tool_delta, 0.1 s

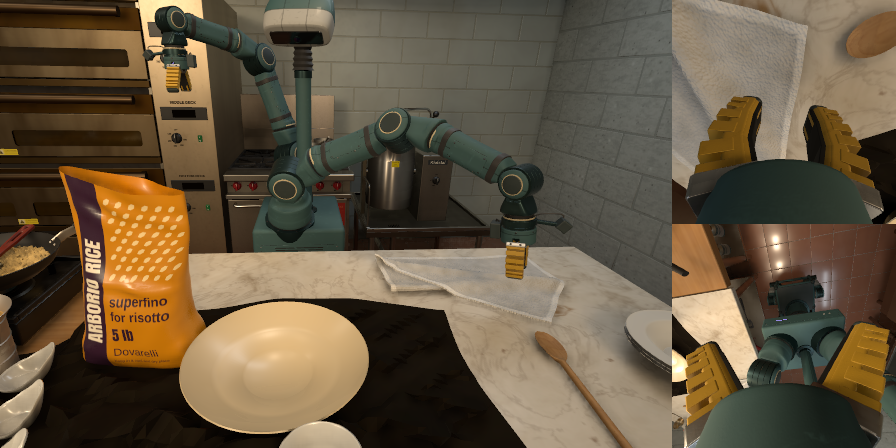R -482 42 1220, 0 100 0, -8 0 100, 87. L 413 387 742, 11 99 -9, -53 -1 -85, 42. Camera 490, 1 36 93, 100 -2 0

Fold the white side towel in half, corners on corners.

R500500500 L536502510499506508499
